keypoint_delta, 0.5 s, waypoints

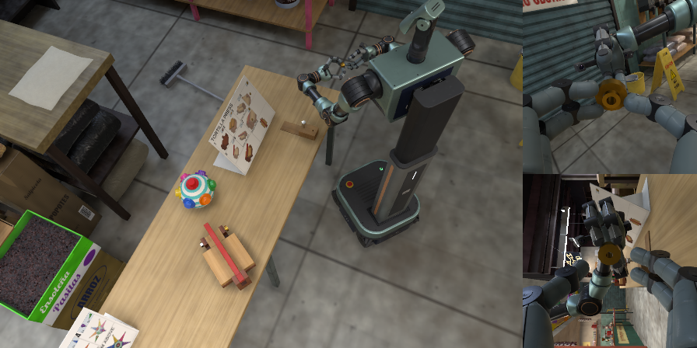R 289 1672 1509, -90 0 -43, -2 100 5, 42, tips 0 -30 145, 12 29 147, -12 29 147. L 252 1674 1493, 91 -1 43, 40 34 -85, 20, tips 0 22 129, 12 -18 131, -12 -13 131. Base. Camera 1845, -10 88 46, 99 11 0

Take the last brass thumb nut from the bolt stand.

R500500499499495501499504501t500500500i500500500m500499500 L499499498495496513507506488t500497499i500503499m500503499 B500500500
